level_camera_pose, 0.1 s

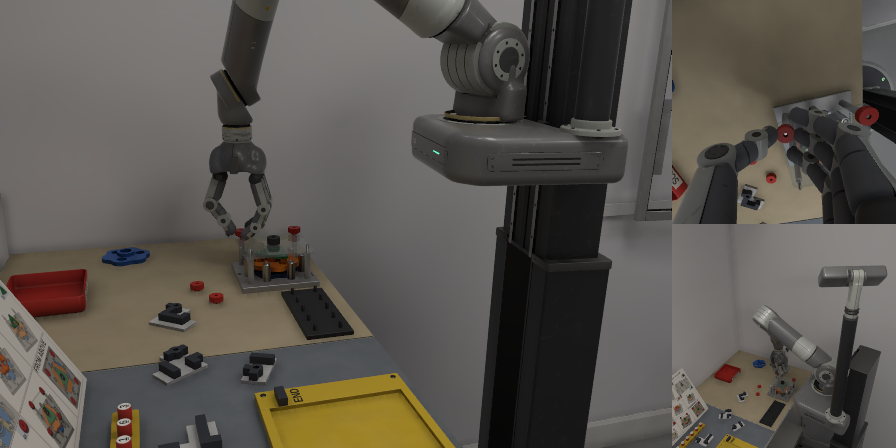R -191 371 1262, 0 100 0, 100 0 1, 20, tips 0 -20 175, 30 15 176, 0 23 179, -30 16 176. Base. Camera 467, 0 28 96, 100 -2 0
R452593566500600500600500501020t500500500i500500500m500500500r500500500 B500500500

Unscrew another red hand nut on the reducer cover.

R452593565500600500587500549005t500509497i500499500m500489497r500499500
